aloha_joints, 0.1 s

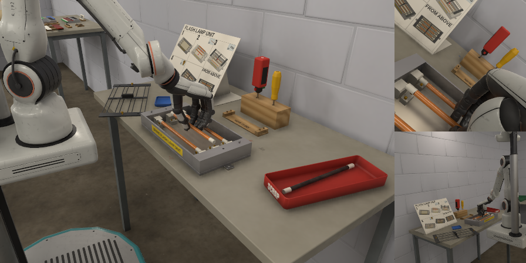R joints 33 1 140 67 35 -121, 487 -124 49, 8 3 -100, 97 22 9, 6, tips 23 53 176, 31 81 178, 6 79 178, -18 75 172, -40 77 155. Torso joints 505. Base. Camera 78 -965 506, 41 79 -46, 89 -46 0
[0.576, 0.009, 2.441, 1.176, 0.610, -2.105, 0.05, 0.023, 0.053, 0.176, 0.031, 0.081, 0.178, 0.006, 0.079, 0.178, -0.018, 0.075, 0.172, -0.040, 0.077, 0.155, 0.505, 0.000, 0.000, 0.000]

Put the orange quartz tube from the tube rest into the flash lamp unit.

[0.581, 0.035, 2.437, 1.203, 0.614, -2.150, 0.00, 0.024, 0.088, 0.161, 0.029, 0.059, 0.169, 0.006, 0.070, 0.173, -0.017, 0.071, 0.170, -0.040, 0.077, 0.155, 0.505, 0.000, 0.000, 0.000]
